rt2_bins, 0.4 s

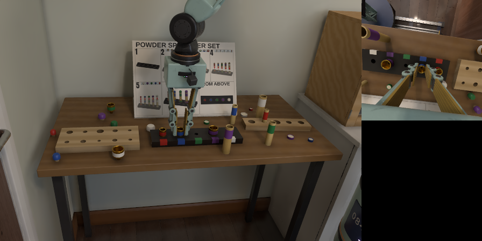R 630 -359 851, 0 0 -100, 100 0 0, 26. Base. Camera 808 509 1368, -18 -86 -48, -98 17 6

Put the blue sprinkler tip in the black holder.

0 128 128 128 128 128 128 200 128 128 128
